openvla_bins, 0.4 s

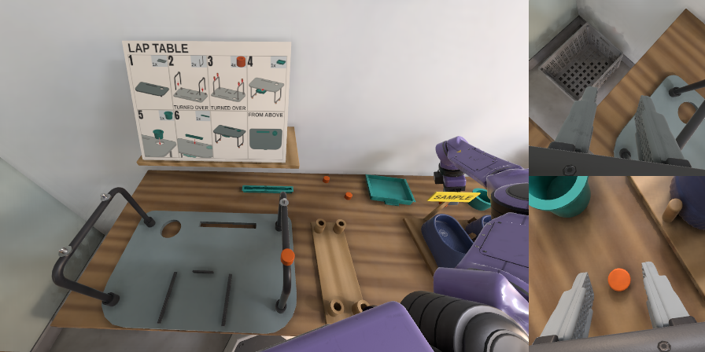R 694 73 710, 45 73 51, -38 68 -64, 50. L -518 89 324, -29 20 93, 86 -38 35, 40. Base. Head -16 47. Camera 621, 0 -68 -73

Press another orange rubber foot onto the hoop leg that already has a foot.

131 140 139 128 128 128 137 128 128 128 128 128 128 109 128 128 128 128 128
